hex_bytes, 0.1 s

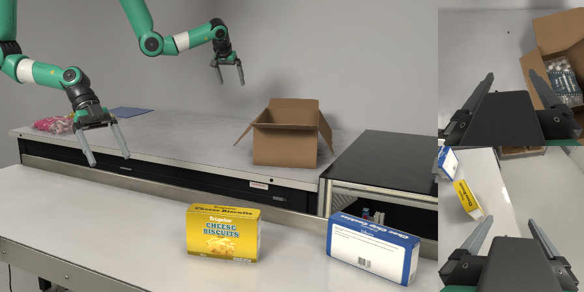R -273 306 999, 45 71 -54, -77 0 -64, 80. L 49 207 1685, 22 83 51, 92 0 -40, 80. Base. Camera 581, 0 27 96, 100 1 0

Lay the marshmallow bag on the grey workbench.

80080080080080080000080080080080080080000092B7D1822
